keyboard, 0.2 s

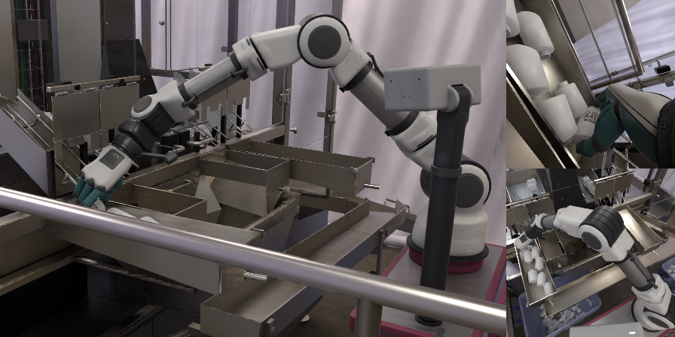R -316 411 1149, -48 88 8, -27 -6 -96, 46, tips 16 6 124, 15 90 126, 6 44 68, -10 40 60. Camera 441, 1 26 97, 100 -3 0

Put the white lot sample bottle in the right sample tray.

> d12 r25 s4 x15 middle 0 0 -2 ring 0 1 -2
